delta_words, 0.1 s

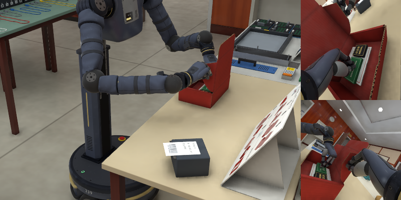R 243 675 1522, 57 62 54, 45 -79 43, 0, tips 15 47 122, 23 50 125, 5 46 123, -10 43 56, -22 42 51. L 288 780 1678, 3 99 -10, -28 10 96, 0, tips 15 -47 122, 24 -47 124, 6 -47 124, -10 -43 56, -22 -42 51. Base. Camera 1624, 1 46 89, 100 -1 0

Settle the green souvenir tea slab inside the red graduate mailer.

R right 12 up 5 away 17 cw 7t505527484i496484492m499488492r500500500l501500500 L left 1 down 20 away 4 tipaway 2 tipleft 1t505473484i495514493m498513491r500500500l501501501 B500500500
